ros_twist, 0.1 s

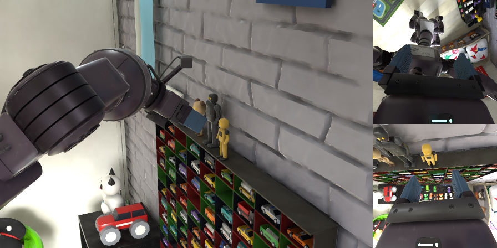R 601 -534 432, 59 -54 -60, -65 -76 4, 69. L 384 -63 568, 0 0 -100, 0 -100 0, 94. Camera -248 -879 732, 87 36 -32, 38 -92 -1

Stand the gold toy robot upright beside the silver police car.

right_twist: {linear: {x: 0.088, y: -0.026, z: -0.072}, angular: {x: -0.19, y: -0.27, z: -0.25}}
right_gripper: {position: 0.066}
left_twist: {linear: {x: 0.000, y: 0.000, z: 0.000}, angular: {x: 0.00, y: 0.00, z: 0.00}}
left_gripper: {position: 0.094}
